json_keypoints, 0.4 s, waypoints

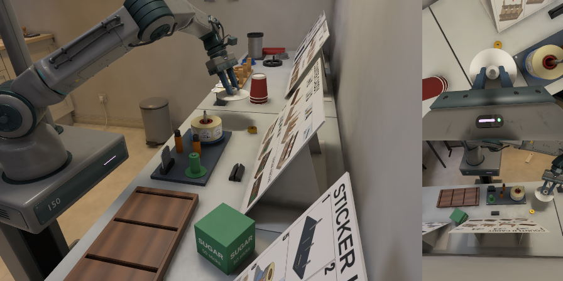R 414 532 892, 43 -14 -89, -32 -95 0, 29. Camera 745 -404 1235, -37 80 -48, 92 38 -6
{"arm": {"points": [361.6, 549.8, 998.9, 421.4, 555.7, 892.2, 405.9, 509.2, 892.2]}}

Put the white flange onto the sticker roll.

{"arm": {"points": [342.8, 467.1, 1029.5, 400.7, 463.8, 922.6, 385.7, 427.4, 922.9]}}
